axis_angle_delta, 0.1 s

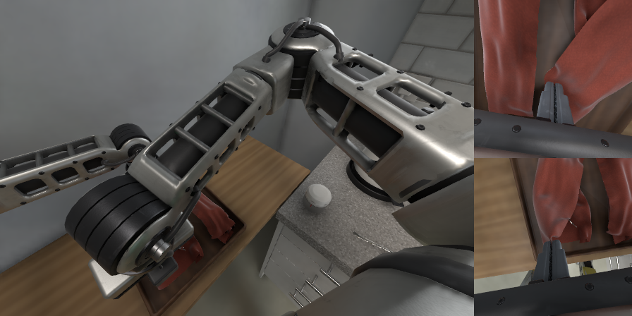R 255 63 105, 20 16 -97, 39 -92 -7, 2. L 439 63 19, 2 1 -100, -40 92 1, 2. Base. Head -22 45. Camera 115 -31 449, 66 -27 -71, -38 -93 0

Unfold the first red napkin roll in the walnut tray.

right position: 0.0 0.0 0.0; gripper: 0.0
left position: 0.0 0.0 -0.4; gripper: 0.0
base: 0.0 0.0 0.0
head: 0.1 0.0
